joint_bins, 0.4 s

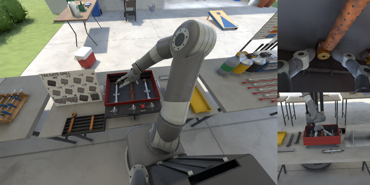R joints 34 29 40 121 -37 16 -75, 621 53 93, 40 18 -90, -19 98 11, 36, tips 0 -31 175, 30 124 157, 0 28 178, -30 125 157. Torso joints 655. Base. Head -15 55. Camera 10 137 774, 55 -15 -82, -26 -97 0

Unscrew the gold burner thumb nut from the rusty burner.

70 113 73 132 126 117 193 60 128 128 128 128 128 128 128 128 128 128 127 129 128 128 128 128 128 128
